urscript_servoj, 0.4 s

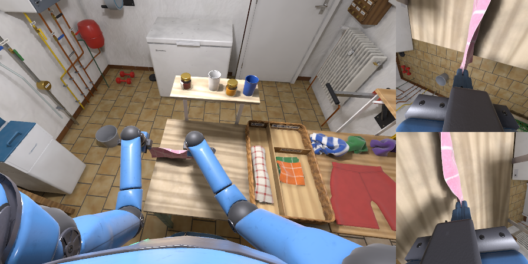R joints -35 20 77 -6 -79 -56, 544 80 132, 31 10 -94, 95 0 31, 2. L joints 14 8 95 5 -85 -104, 544 317 133, 32 0 -95, -95 0 -32, 2. Torso joints 802. Base. Head 6 54. Camera 103 8 918, 58 6 -81, 10 -99 0
servoj([-0.6085, 0.3527, 1.3491, -0.1032, -1.3837, -0.9733]) # right
rq_move(249) # right
servoj([0.2525, 0.1407, 1.6510, 0.0804, -1.4788, -1.8205]) # left
rq_move(249) # left
set_torso([0.802])
set_base([0.000, 0.000, 0.0000])
set_head([0.1003, 0.9460])

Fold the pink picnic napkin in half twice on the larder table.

servoj([-0.6561, 0.2513, 1.4108, -0.1620, -1.2824, -0.9211]) # right
rq_move(247) # right
servoj([0.2808, 0.0266, 1.7042, 0.1114, -1.3426, -1.8519]) # left
rq_move(247) # left
set_base([0.000, 0.000, 0.0001])
